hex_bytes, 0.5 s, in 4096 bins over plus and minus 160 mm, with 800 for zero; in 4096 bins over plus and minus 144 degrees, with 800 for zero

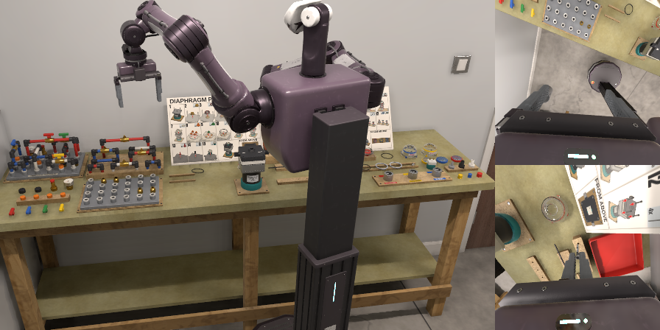R 98 927 1938, 0 100 0, 10 0 100, 7. L -334 567 1440, 0 100 0, 91 0 41, 110. Base. Camera 1064, 0 49 87, 100 0 0

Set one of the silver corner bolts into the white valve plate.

9034EE3867FD80070EFF7800800800800800800000800800800
